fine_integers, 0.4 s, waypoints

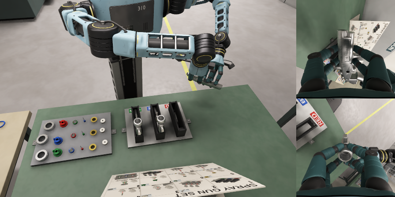R 405 177 225, -35 35 -87, -62 60 50, 5, tips 20 -11 128, 19 10 130, -19 11 130, -19 -13 130. L 420 258 153, 62 -61 -50, 52 -16 84, 29, tips 19 23 130, 19 -22 131, -19 -22 131, -19 23 131. Base. Camera 830 -237 715, -59 26 -77, 40 92 1
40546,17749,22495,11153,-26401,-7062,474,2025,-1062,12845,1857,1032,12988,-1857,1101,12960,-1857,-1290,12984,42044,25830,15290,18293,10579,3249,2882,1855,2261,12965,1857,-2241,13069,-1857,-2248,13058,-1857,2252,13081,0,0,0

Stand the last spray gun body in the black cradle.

40611,17703,22680,10975,-26428,-7055,0,1811,1350,11406,1857,-2932,9896,-1857,-2755,9969,-1857,2674,9992,41916,25933,15412,18335,10543,3230,4185,1854,3092,13040,1857,-3102,13089,-1857,-3090,13081,-1857,3109,13124,-16,-38,5
